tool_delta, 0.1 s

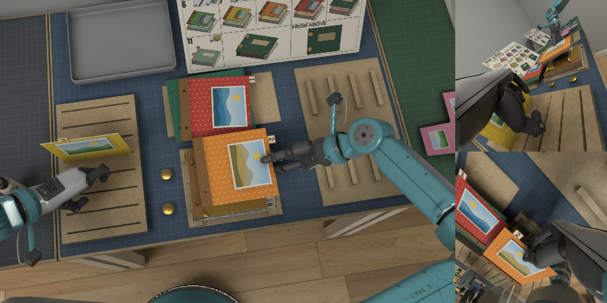R 83 905 261, -98 11 -14, 11 99 3, 0, tips 15 41 124, 21 54 125, 2 54 125. L -265 897 197, 30 94 16, -67 33 -67, 27, tips 16 -18 107, 16 -77 107, 6 -43 74. Base. Camera 979, 0 95 30, 100 0 0

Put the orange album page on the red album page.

R518501493500501499500t507540475i497471484m503485491 L500500500500500500499t500501500i500500500m500500500
